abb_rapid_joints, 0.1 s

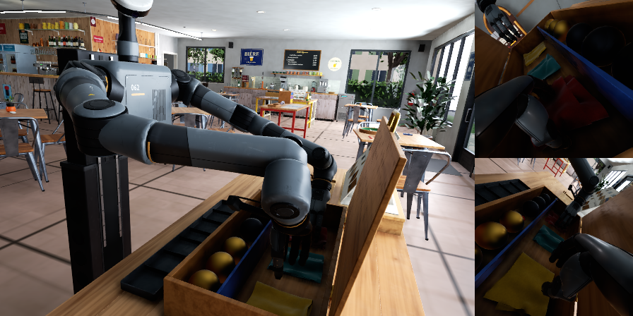R joints 61 50 -54 56 112 -77 -77, 656 -269 138, 0 0 -100, 5 100 0, 40, tips 17 18 123, 26 75 124, 6 75 124, -15 75 121. L joints 62 27 -59 42 107 -66 -79, 658 112 30, 0 -1 -100, 1 100 -1, 84, tips 17 1 124, 29 -100 123, 6 -100 124, -17 -94 122. Torso joints 680. Base. Camera 750 -802 495, -35 90 -26, 93 37 6
T_ROB_R: MoveAbsJ [61.3,50.3,-53.9,56.0,112.3,-77.2,-77.4], vmax, fine, tool0;
T_ROB_R: g_MoveTo 40.0;
T_ROB_R: Set_thumb [17.1,18.4,123.2];
T_ROB_R: Set_index [26.1,74.6,124.4];
T_ROB_R: Set_middle [5.6,75.1,124.4];
T_ROB_R: Set_ring [-15.1,75.5,121.0];
T_ROB_L: MoveAbsJ [62.0,26.9,-59.4,42.0,106.8,-66.0,-79.0], vmax, fine, tool0;
T_ROB_L: g_MoveTo 84.0;
T_ROB_L: Set_thumb [16.5,0.6,123.7];
T_ROB_L: Set_index [28.5,-100.1,123.2];
T_ROB_L: Set_middle [5.6,-99.6,123.7];
T_ROB_L: Set_ring [-16.8,-93.8,121.5];
Set_torso [680.5];
Set_base [0.0,0.0,0.0];

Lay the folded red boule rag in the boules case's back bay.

T_ROB_R: MoveAbsJ [61.4,50.1,-54.0,55.6,112.2,-77.3,-77.5], vmax, fine, tool0;
T_ROB_R: g_MoveTo 39.8;
T_ROB_R: Set_thumb [17.2,18.3,123.2];
T_ROB_R: Set_index [26.0,74.7,124.3];
T_ROB_R: Set_middle [5.6,74.7,125.0];
T_ROB_R: Set_ring [-15.5,75.2,121.0];
T_ROB_L: MoveAbsJ [62.1,26.4,-59.7,41.4,106.6,-66.1,-79.1], vmax, fine, tool0;
T_ROB_L: g_MoveTo 81.3;
T_ROB_L: Set_thumb [16.4,0.5,123.8];
T_ROB_L: Set_index [27.5,-95.1,125.2];
T_ROB_L: Set_middle [5.6,-99.3,124.8];
T_ROB_L: Set_ring [-16.4,-94.1,121.5];
